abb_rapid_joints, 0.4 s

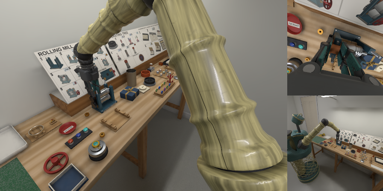R joints 136 4 24 85 -23 -57 -2, 834 -62 137, 0 0 -100, 50 -86 0, 27. Torso joints 553. Base. Head -26 35. Camera 129 -39 568, 73 -35 -58, -44 -90 0
MoveAbsJ [136.2,4.3,23.7,84.8,-23.2,-57.0,-2.3], vmax, fine, tool0;
g_MoveTo 26.6;
Set_torso [552.8];
Set_base [0.0,0.0,0.0];
Set_head [-25.8,35.4];

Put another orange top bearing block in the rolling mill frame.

MoveAbsJ [136.2,4.3,23.7,84.6,-23.2,-57.2,-2.3], vmax, fine, tool0;
g_MoveTo 39.9;
Set_head [-25.7,35.4];
